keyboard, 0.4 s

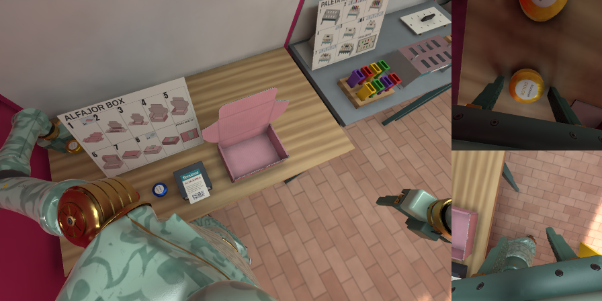R 430 495 40, 13 98 16, 78 0 -62, 66. L -623 813 330, 0 100 0, 86 0 51, 76. Base. Camera 1636, 3 93 36, 100 -3 0

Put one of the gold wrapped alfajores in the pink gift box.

L> f2 x4
